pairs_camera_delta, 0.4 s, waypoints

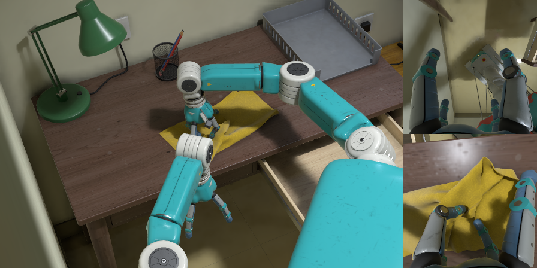R 10 1 1965, 20 72 66, -90 -13 42, 26, tips 0 -20 123, 96 0 109, 0 20 123, -92 0 112. L -3 185 1620, 6 69 72, 37 -68 63, 126, tips 0 73 123, 73 0 123, 0 -73 123, -73 0 123. Camera 2197, -6 -69 -72

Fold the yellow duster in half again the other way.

R: position x=+1 y=+5 z=+6 grip=-1 thumb thumb_x=+0 thumb_y=+0 thumb_z=+0 index index_x=+0 index_y=+0 index_z=+0 middle middle_x=+0 middle_y=+0 middle_z=+0 ring ring_x=-4 ring_y=+0 ring_z=-4 | L: position x=+0 y=+0 z=+0
